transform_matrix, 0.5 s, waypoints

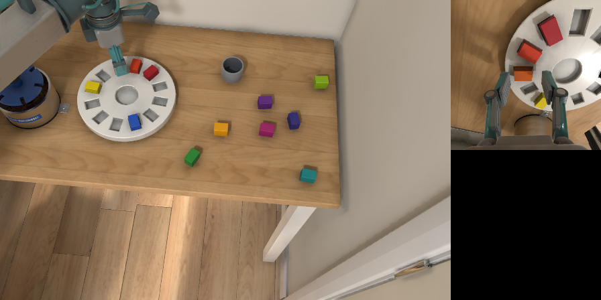R 743 -393 54, 0 0 -100, -91 -42 0, 48. Base. Camera 185 -641 801, 43 -1 -90, 7 -100 4
matrix: 0.424 -0.906 0.000 0.743 -0.906 -0.424 0.000 -0.393 0.000 0.000 -1.000 0.054; gripper: 0.048
base: 0.000 0.000 0.000

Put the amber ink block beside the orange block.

matrix: 0.861 -0.508 0.005 0.672 -0.508 -0.861 -0.002 -0.521 0.006 -0.001 -1.000 0.075
